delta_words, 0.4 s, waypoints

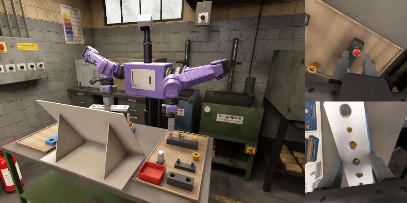R -240 288 827, -1 100 1, 6 -1 100, 56. L 88 355 702, 1 100 0, 8 0 100, 31. Base. Camera 453, 0 30 95, 100 1 0

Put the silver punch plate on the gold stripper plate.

R right 20 down 7 near 12 cw 1 close 10 L away 1 tipaway 0 B500500500
